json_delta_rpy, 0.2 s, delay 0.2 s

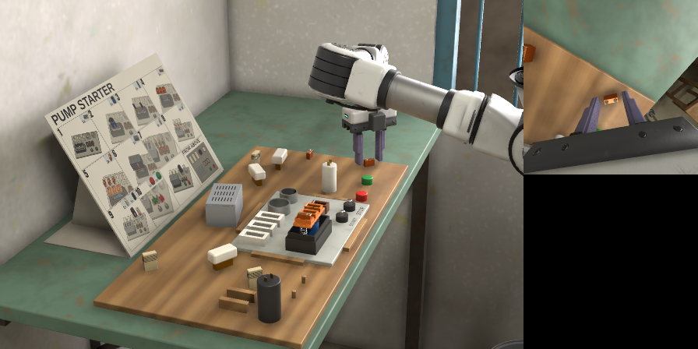R 684 -320 33, -1 -1 -100, -60 -80 1, 40. Camera -36 1311 791, 48 -78 -41, -86 -51 -3

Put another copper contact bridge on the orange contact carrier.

{"arm": {"grip": 0.12}}
